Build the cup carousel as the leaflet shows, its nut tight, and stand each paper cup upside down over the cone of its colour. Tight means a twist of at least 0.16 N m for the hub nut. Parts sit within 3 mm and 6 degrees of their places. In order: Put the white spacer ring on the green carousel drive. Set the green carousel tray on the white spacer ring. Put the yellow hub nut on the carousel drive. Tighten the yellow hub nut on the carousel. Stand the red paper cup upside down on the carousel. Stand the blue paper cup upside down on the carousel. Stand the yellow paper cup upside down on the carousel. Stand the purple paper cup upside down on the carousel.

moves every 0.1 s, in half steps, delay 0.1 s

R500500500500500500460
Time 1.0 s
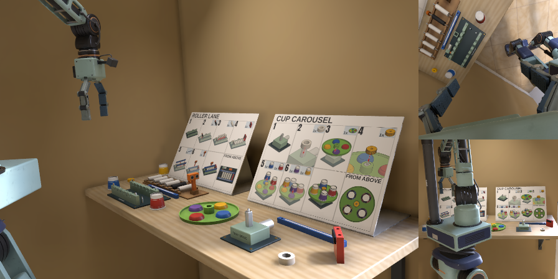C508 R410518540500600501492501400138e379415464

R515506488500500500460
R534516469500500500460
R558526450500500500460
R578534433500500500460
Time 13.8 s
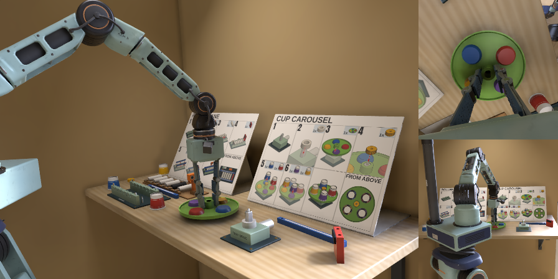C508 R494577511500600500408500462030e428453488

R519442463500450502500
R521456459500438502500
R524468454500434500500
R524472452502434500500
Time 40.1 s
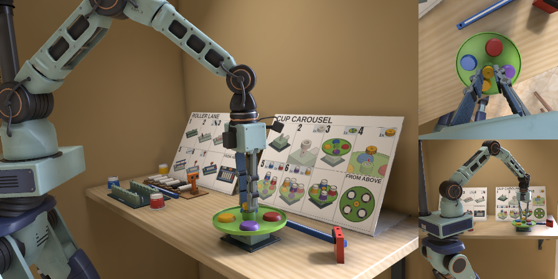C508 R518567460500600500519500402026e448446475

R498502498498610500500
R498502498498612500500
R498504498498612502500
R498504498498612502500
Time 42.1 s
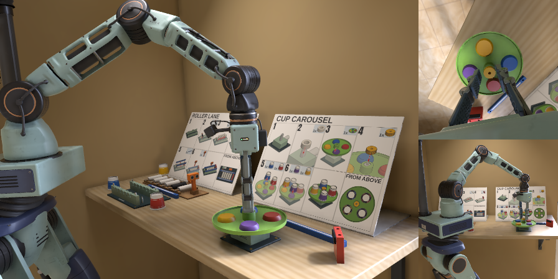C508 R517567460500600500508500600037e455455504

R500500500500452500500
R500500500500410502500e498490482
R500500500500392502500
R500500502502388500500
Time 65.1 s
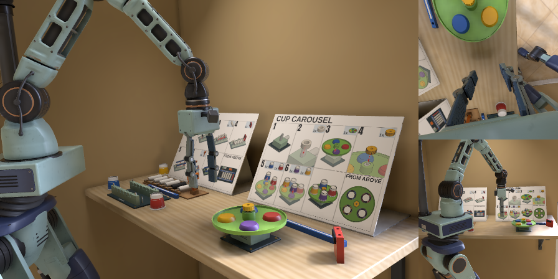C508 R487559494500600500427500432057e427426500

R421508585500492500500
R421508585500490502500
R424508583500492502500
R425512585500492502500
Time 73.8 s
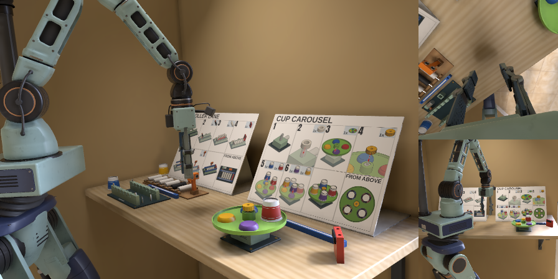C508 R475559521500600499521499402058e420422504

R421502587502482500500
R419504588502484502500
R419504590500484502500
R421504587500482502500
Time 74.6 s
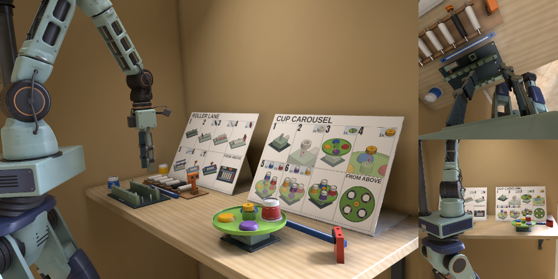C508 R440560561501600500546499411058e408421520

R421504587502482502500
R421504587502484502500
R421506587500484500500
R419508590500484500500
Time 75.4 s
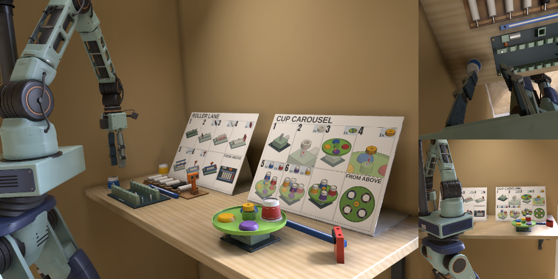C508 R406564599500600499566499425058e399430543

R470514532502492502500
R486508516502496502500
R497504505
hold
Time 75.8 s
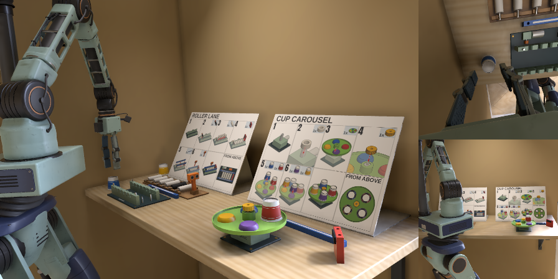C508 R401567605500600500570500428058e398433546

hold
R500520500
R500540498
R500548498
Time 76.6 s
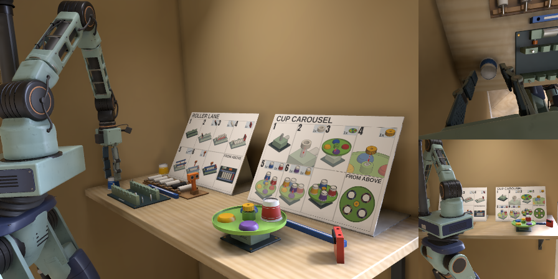C508 R401580605500600500570500428058e400440553

hold
hold
R500500500500500500481
hold
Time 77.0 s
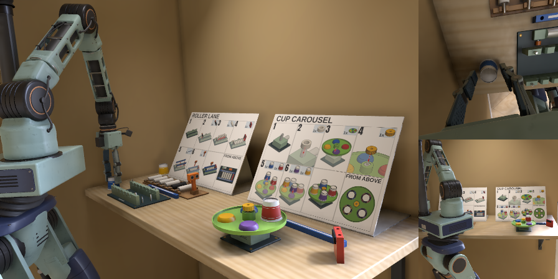C508 R400581605500600500570500428058e400440554

hold
hold
hold
hold
hold
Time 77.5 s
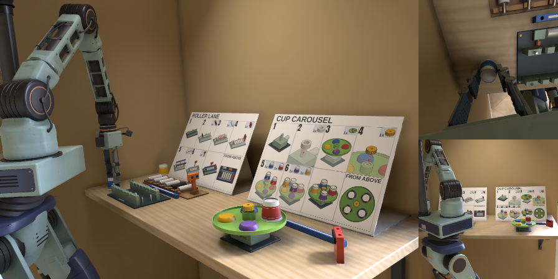C508 R400581605500600500570500428040e400440554

hold
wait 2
R500468500
R506436497
R525414476
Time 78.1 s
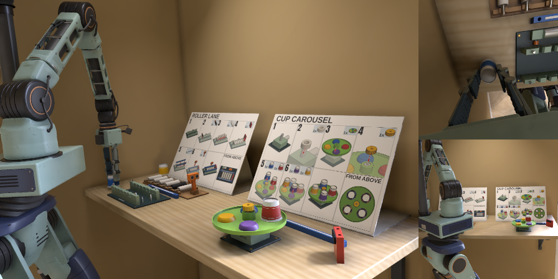C508 R401574605500600500570500428039e399436550

R546414451
R564426433
R574446419
R583468412
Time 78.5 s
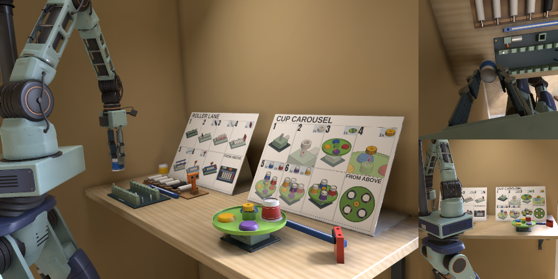C508 R413558591500600501570501428039e402424532

R586484408
R586494406
R586498406
R586500406
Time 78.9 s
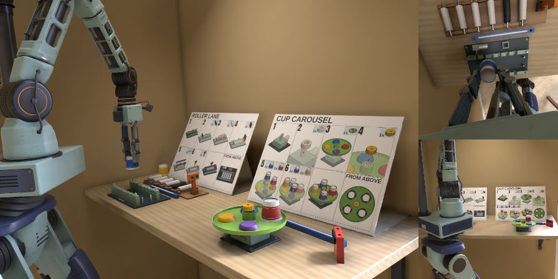C508 R432556570500600501570501428039e406420519

R585500410
R585500410
R588500407
R586500408
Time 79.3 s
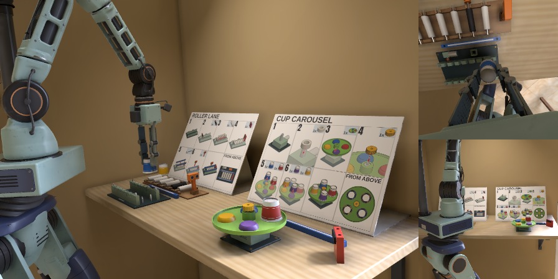C508 R451556550500600501570501428039e411419510

R586500408
R586500408
R584500408
R584500408500502498500
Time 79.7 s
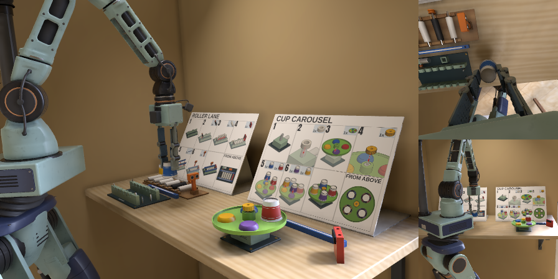C508 R470556529499600500570501428039e418421502

R586500408e537516475
R586500408
R587502410
R586502408
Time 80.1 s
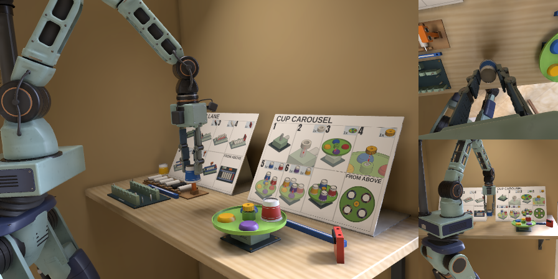C508 R488556508500600500569501428039e427425495

R586500408
R585502410
R585504410
R579506415
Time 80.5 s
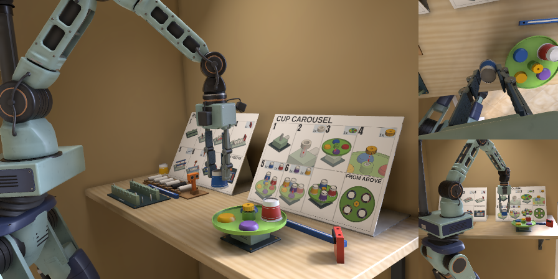C508 R507556487499600500569501428039e438433486

R570508424
R553510444
R533510463
R516504484
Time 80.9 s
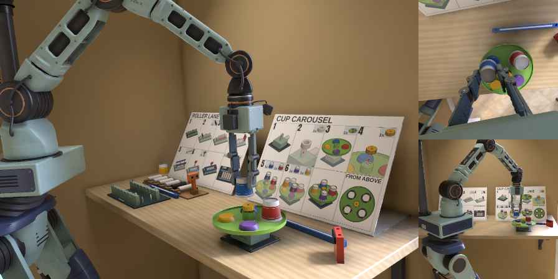C508 R519558474500600500569500428039e445441480

R503502495
hold
hold
hold
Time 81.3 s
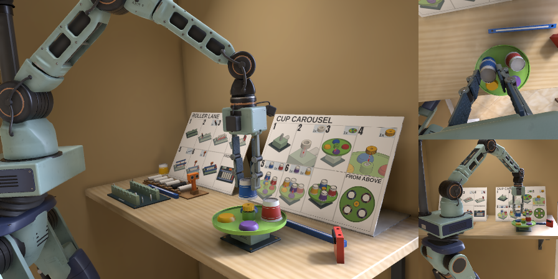C508 R519558473500600500569500428039e445441480

R502516500
R502532502
R502538502
R500532500
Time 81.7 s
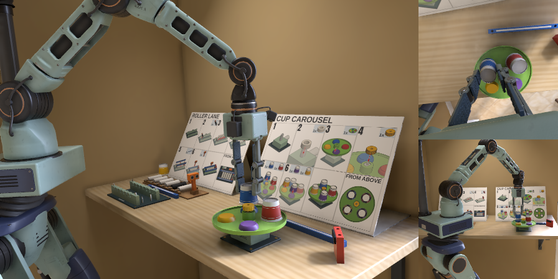C508 R520564474500600500569500428039e448444480

R500526500
R500518500500500500516
R500510500
hold
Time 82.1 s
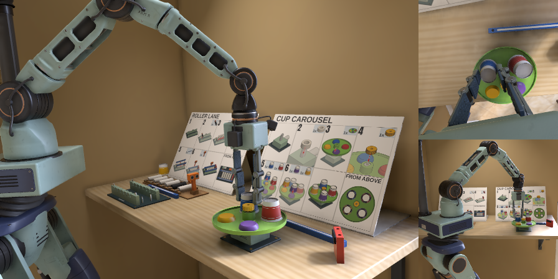C508 R520568474500600500569500428050e449446479

hold
hold
hold
R500468500
R500434500
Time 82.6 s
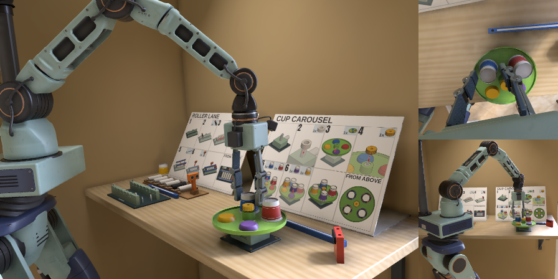C508 R520566474500600500569500428055e448445480

R500402502
R496396513
R479424551500492502500
R460466592502482502500
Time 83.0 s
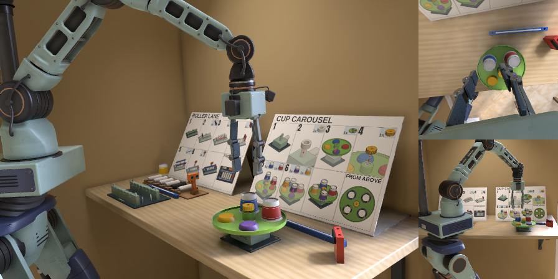C508 R518546478500600500571500429055e440435482

R453496613502480502500
R451506614502480502500
R449508614502478502500
R449506614504480501500
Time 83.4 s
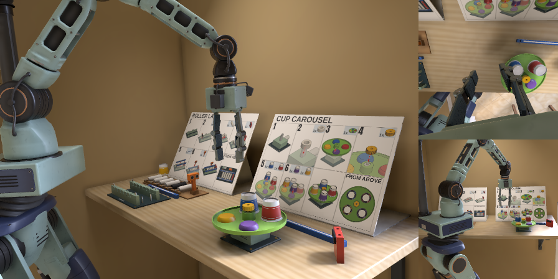C508 R507546503500600501581501441055e434430491

R449508618504480501500
R451508612502480502500
R449508616504478501500
R451506614504480501500
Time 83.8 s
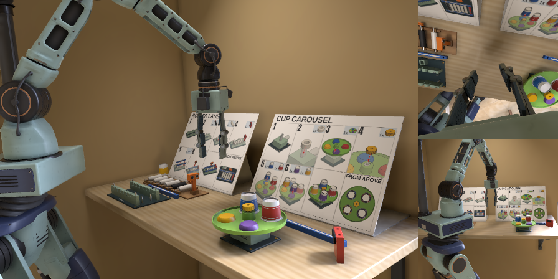C508 R497548529499600503589502455055e431428499

R451508614504480501500
R453508613504480499500
R451506616504480499500
R451506614504480499500
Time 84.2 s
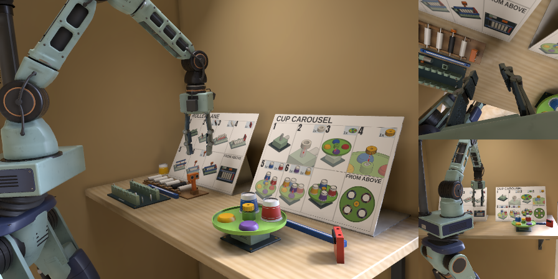C508 R486549555498600505595503469055e430429508

R451508612504480499500
R451508614504480499500
R451508616504480499500
R449508614504480499500
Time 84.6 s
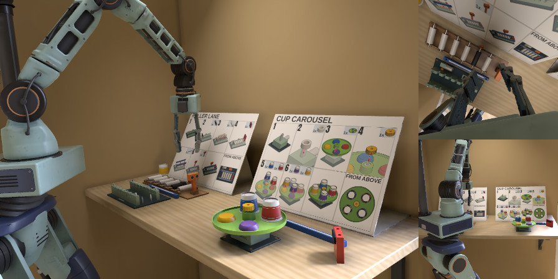C508 R475551580498600507599503484055e430433519

R451508612504480499500
R453506613504480499500
R451508616504480499500
R451508614506480499500
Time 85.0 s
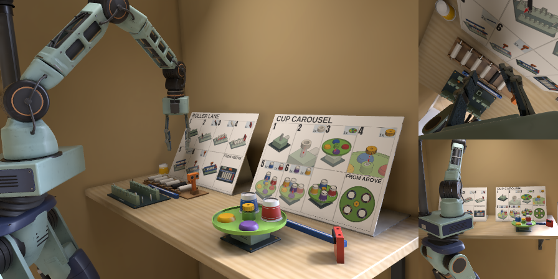C508 R465553605497600509600503500055e430440532

R451508614506480497500
R453510613506480497500
R451520616504480499500
R452530609504480497500
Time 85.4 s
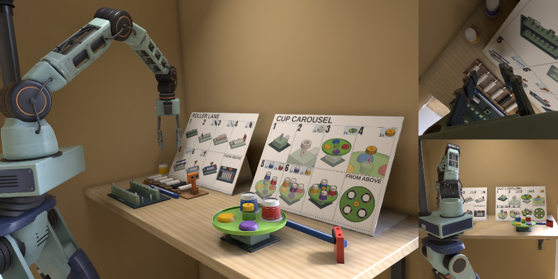C508 R454555630496599510599503515055e429452548

R459542596506480497500
R466550577506482497500
R479546551506486499500
R488536532504492499500
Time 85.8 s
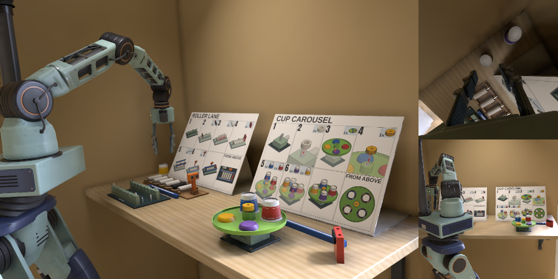C508 R447565648495599512596501529055e425467560

R496518515
hold
hold
R502498498502498500500
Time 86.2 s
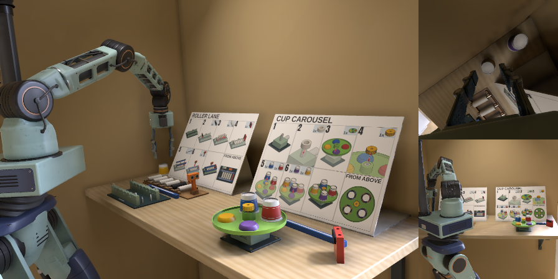C508 R446567650496599513596500530055e425469562

hold
hold
R498520500
R498540498
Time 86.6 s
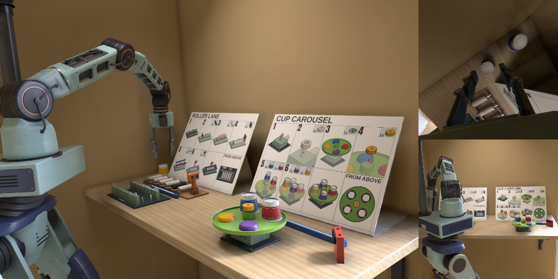C508 R446569650496599513595500531055e425470561

R498550498
R498544502
R497538505
R497530505
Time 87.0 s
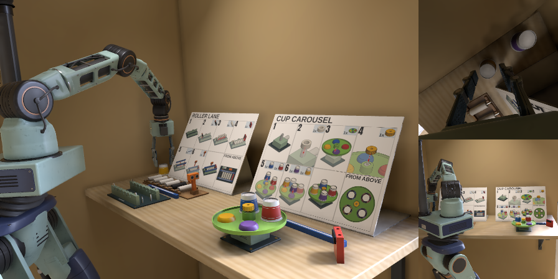C508 R446579650495599513595500531055e426475563

R498518502
hold
hold
R500500500500502500484
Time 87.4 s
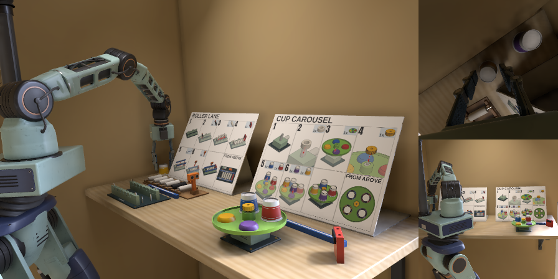C508 R445581650496599513595500531055e426476564

hold
hold
hold
R500500500500500500497
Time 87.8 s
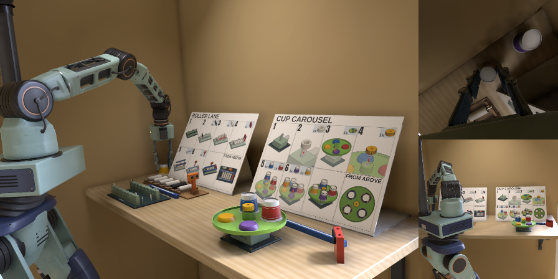C508 R445581650496599513595500530040e426476564

hold
hold
hold
hold
hold
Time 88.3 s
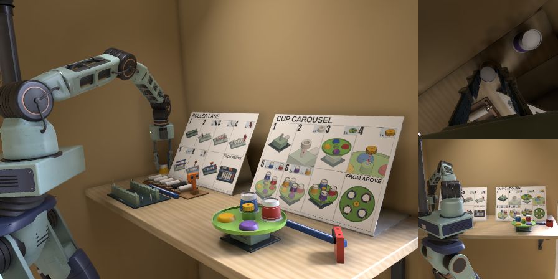C508 R445581650496599513595500530039e426476564

R502470500
R504438497500502500500
R509410477500510500500
R515406449496518501500
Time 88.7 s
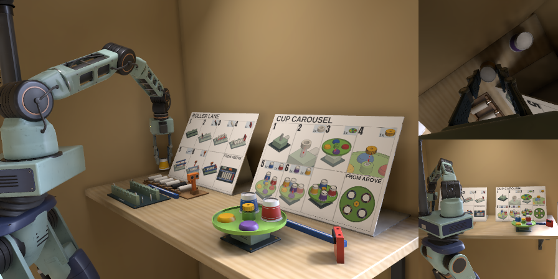C508 R446569648496599514596500527039e426468560

R526416424496528501500
R531432405496536503500
R536454390494538503500
R537470384494536503500
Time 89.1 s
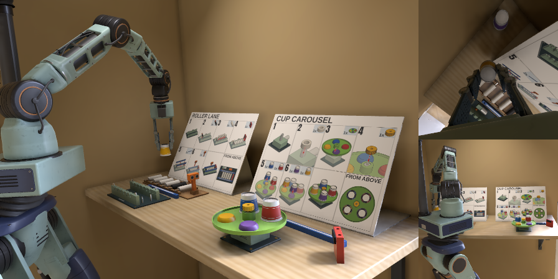C508 R452554629499599512600501503039e426447546

R538486380494536501500
R538496380494534501500
R538500382496534503500
R540500379496536501500
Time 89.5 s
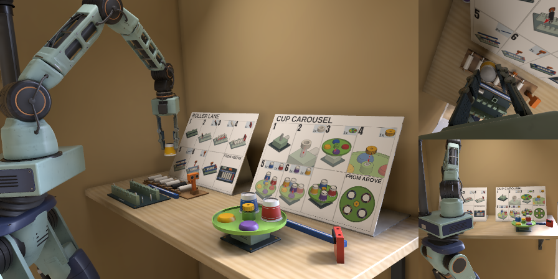C508 R460552603501599510597502476039e424435531

R538498380496534501500
R536500382496534501500
R537500384496534501500
R537500384496534501500
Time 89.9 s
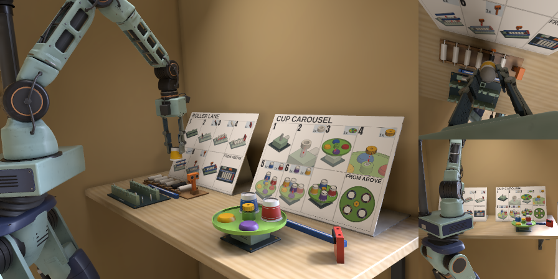C508 R468552576503600508587501451039e422427519

R537500384496536501500
R538500382496536501500
R539500384498534498500
R536500382498534498500
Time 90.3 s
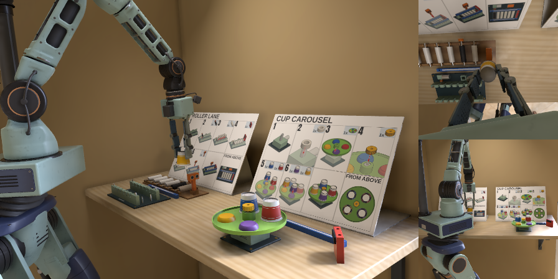C508 R477552550505600506571500430039e420423509

R536500382498534498500
R538500380498536498500
R538500382498536498500
R538500380498536498500
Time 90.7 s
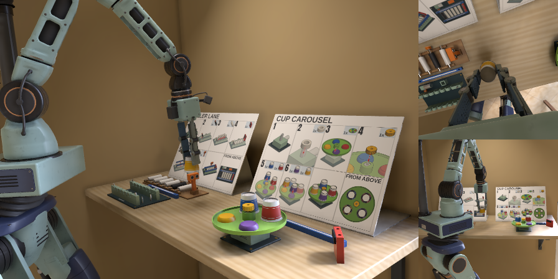C508 R484552523508600503549499413039e420422501

R537500384500534498500
R539500386499534496500
R540500381499534496500e513506476
R538500382500534498500
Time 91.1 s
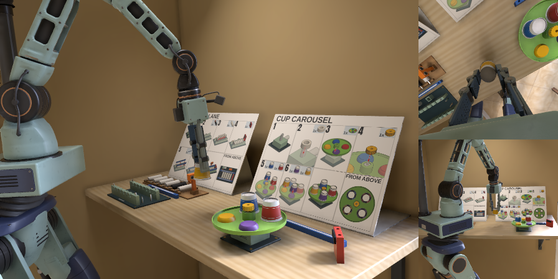C508 R493552497510599502525499403039e422422494

R537504384500534498500
R536508382499534496500
R534518394499530496500
R530524409499528496500
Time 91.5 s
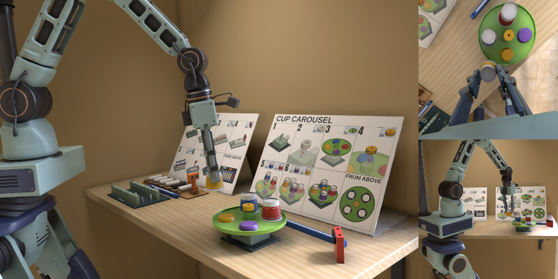C508 R500554472512599500500500400039e428426486

R521524435499524496500
R514520458499518496500
R506510481500508498500
hold
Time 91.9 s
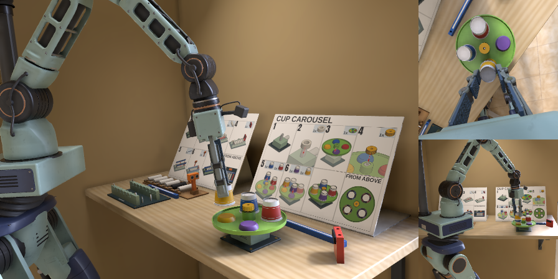C508 R503558462514599498487500401039e433430483

R500500500
hold
R500504500
R500518502
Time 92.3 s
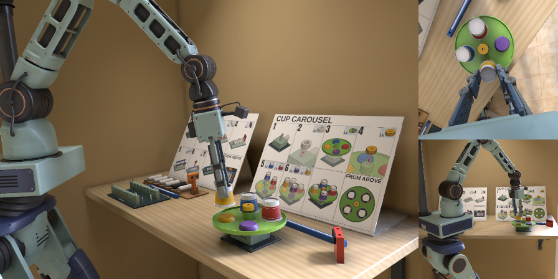C508 R503559462514599498487500401039e433430483

R502532502
R502536502
R500534502
R500526502
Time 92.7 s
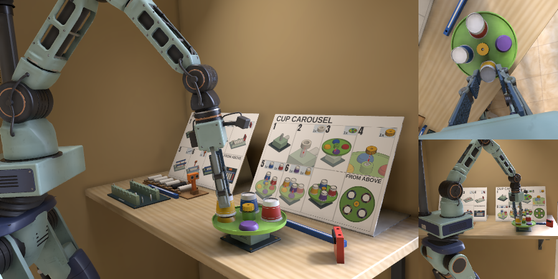C508 R504566462514599498487500401039e437433482

R500518500500500500516
R500510500
hold
hold
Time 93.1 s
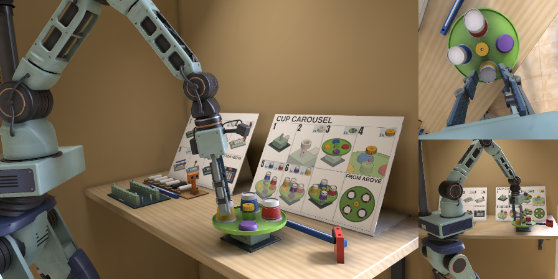C508 R504568462514599498487500401055e438434481

hold
hold
R496472501
R492438501
R488406502
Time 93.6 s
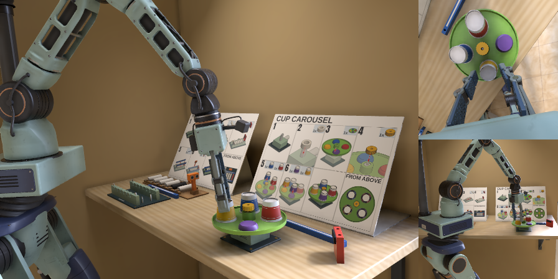C508 R503562462514599498487500401055e434431482

R485392506
R479400527500496500500
R475420554502490500496
R471460587506484499500
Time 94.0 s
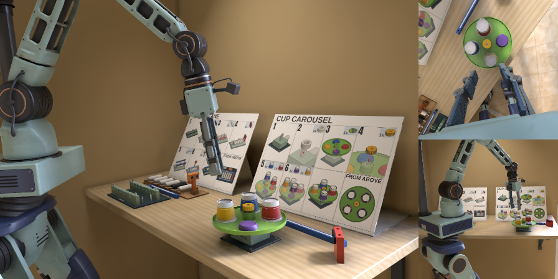C508 R498541468515599499491501400055e419421486

R470492609508480497500
R470508619508480497500
R468508621508480497500
R468506617507480495500
